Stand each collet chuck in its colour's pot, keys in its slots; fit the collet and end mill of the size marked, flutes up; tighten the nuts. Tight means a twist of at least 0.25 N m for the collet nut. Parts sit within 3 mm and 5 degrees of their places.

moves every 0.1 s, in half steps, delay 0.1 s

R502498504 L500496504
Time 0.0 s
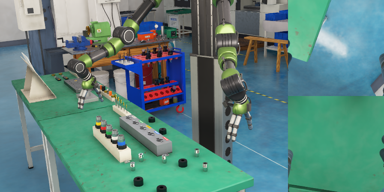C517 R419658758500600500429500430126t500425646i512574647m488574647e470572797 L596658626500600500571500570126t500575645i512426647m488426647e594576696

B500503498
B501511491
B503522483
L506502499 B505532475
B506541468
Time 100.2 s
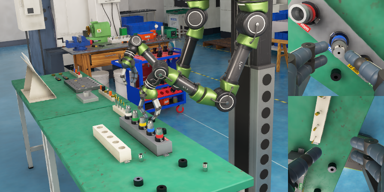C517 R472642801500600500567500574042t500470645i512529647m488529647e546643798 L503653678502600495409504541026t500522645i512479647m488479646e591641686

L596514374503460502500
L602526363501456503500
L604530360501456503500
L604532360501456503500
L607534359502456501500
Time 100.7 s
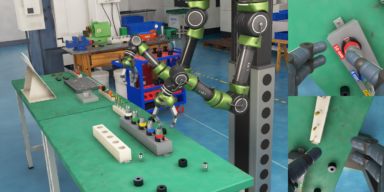C517 R472642801500600500567500574042t500470645i512529647m488529647e546643798 L522658651501600497401502513027t500522645i512478647m488478646e605645684

L607534359502456501500
L607534359502456501500
L607534359502456501500t500501500
L603534362499456502500
L597536372499458502500
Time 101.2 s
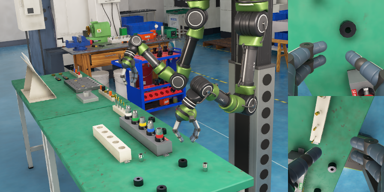C517 R472642801500600500567500574042t500470645i512529647m488529647e546643798 L542665623500600500402500483028t500523645i512478647m488478646e613646683

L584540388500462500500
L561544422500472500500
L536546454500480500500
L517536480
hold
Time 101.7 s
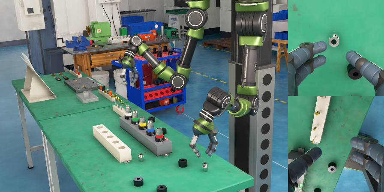C517 R472642801500600500567500574042t500470645i512529647m488529647e546643798 L554673608500600501407500464028t500523645i512478647m488478646e616646682

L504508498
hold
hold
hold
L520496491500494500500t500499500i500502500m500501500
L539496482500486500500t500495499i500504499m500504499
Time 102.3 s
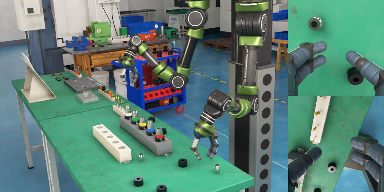C517 R472642801500600500567500574042t500470645i512529647m488529647e546643798 L554674608500600500407500463028t500523645i512479647m488478646e616646682

L562498473500476500500t500499500i500501500m500501500
L570506471500472500500i500499500
L557524477498476499500
L535542486498484499500
L515550495
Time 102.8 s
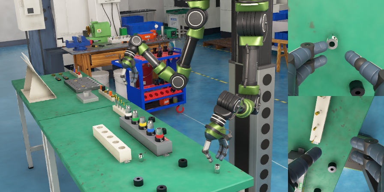C517 R472641801500600500567500574042t500470645i512529647m488529647e546643798 L565677603500600500414500449026t500522645i512479647m488480646e619647685

L506546499
L503530499
L502516501
hold
hold
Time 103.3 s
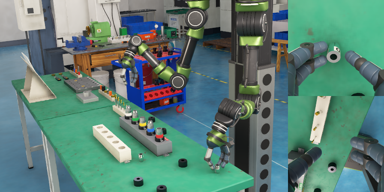C517 R472642801500600500567500574042t500470645i512529647m488529647e546643798 L566683603500600500415500448026t500522645i512479647m488480646e619647686

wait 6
Lt500496500i500505500m500504500
hold
Lt500496500i500505500m500505500
Lt500496500i500505500m500505500
Lt500496500i500505500m500505500
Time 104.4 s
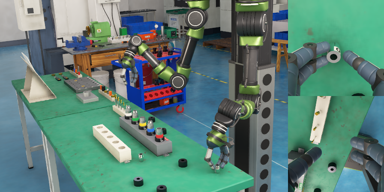C517 R472642801500600500567500574042t500470645i512529647m488529647e546643798 L566683603500600500415500448017t500518645i512484647m488484646e619647686

Lt500496500i500505500m500505500
Lt500501500i500505500m500500499
Lt500498499i500502499m500502499
Lt500495498i500503498m500504498
L499496502t500492497i500504498m500506498
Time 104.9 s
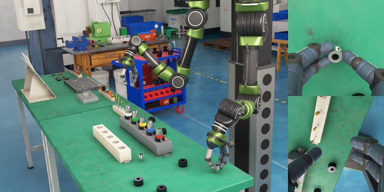C517 R472642801500600500567500574042t500470645i512529647m488529647e546643798 L566683603500600500415500448013t500517645i512488647m488486646e619647686

L497478505500502500500t500494498i500503499m500504499
L493458512499508502500i500503499
L472444534499514502500
L447442559500522500500i500504498m500505498
L421442585500528500500
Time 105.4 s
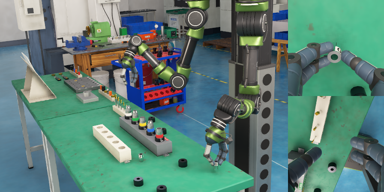C517 R472641801500600500567500574042t500470645i512529647m488529647e546643798 L563677605500600499412500452011t500515645i512488647m488486647e619647686

L406442601500532500500
L398442611502536501500t500494498i500504498m500506498
L396442614502536501500i500505498
L396442614502536501500t500493498m500507498
L395442616502536501500
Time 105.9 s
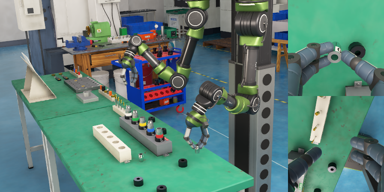C517 R472642801500600500567500574042t500470645i512529647m488529647e546643798 L543666626500600499404500473011t500515645i512488646m488487646e615647685

L395442616502538501500
L393442615502538501500
L394442613502536501500
L397444612502534501500
L407452603502532501500
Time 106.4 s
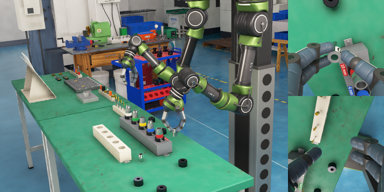C517 R472642801500600500567500574042t500470645i512529647m488529647e546643798 L522655648500600499400500498010t500515645i512488646m488487646e603645682

L421464588502528501500
L446488560502520501500
L470510536502514501500
L489516514
hold
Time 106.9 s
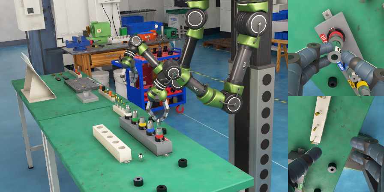C517 R472642801500600500567500574042t500470645i512529647m488529647e546643798 L509651662500600499401500514010t500515645i512488646m488487646e595643683

hold
hold
hold
L505504503499500502500
L508510503496500502500
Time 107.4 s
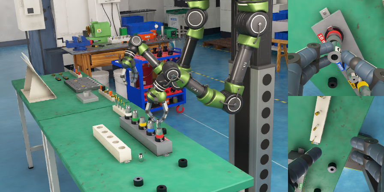C517 R472642801500600500567500574042t500470645i512529647m488529647e546643798 L509652663500600500401500515010t500515645i512488646m488487646e596643683

L510514504
L508514503496500502500
L504512500496500502500
L501508498
hold
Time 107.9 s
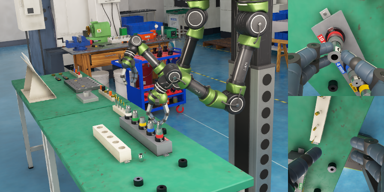C517 R472642801500600500567500574042t500470645i512529647m488529647e546643798 L509655663498600497401499515010t500515645i512488646m488487646e598644684

L501502498
L502502501
L503500502
L505500503
L505502503
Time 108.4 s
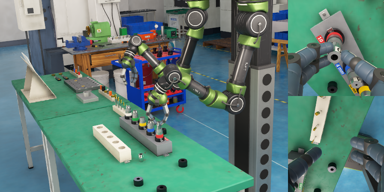C517 R472642801500600500567500574042t500470645i512529647m488529647e546643798 L509655663498600497401499515010t500514645i512488646m488487646e599644685

hold
L503504499
hold
hold
hold
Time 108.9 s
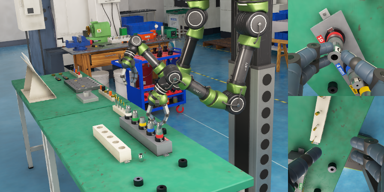C517 R472642801500600500567500574042t500470645i512529647m488529647e546643798 L510656663498600497401499515010t500515645i512488646m488487647e599644685

hold
L499500497504500498500
L499500494508500495500
L498504492510500495500
L500508493510500495500
L500512496
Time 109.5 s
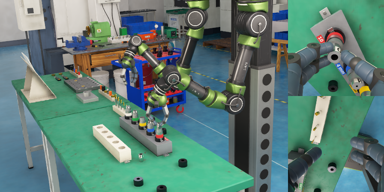C517 R472642801500600500567500574042t500470645i512529647m488529647e546643798 L509657662501600501401501515010t500514645i512488646m488487647e597643683

L501512498504500498500
L501512498
L503510499
hold
hold
